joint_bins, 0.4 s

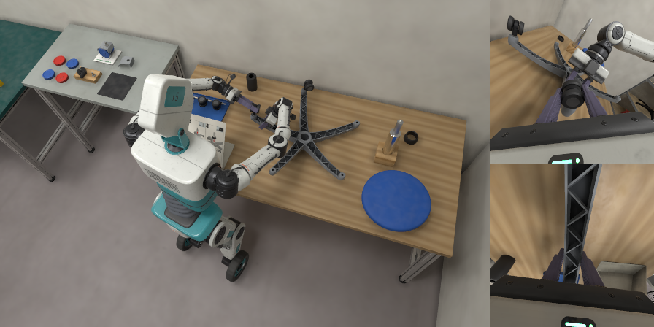R joints 74 15 -90 40 113 -69 100, 595 -62 87, -7 49 -87, -99 -13 1, 38. L joints 84 19 -122 50 12 51 114, 607 -18 180, 8 -92 -40, -69 -34 64, 49. Torso joints 367. Base. Camera -418 -763 1806, 38 33 -87, 53 -84 -9

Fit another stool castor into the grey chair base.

128 128 128 128 128 128 128 56 132 129 128 131 128 127 131 78 128 128 128 128
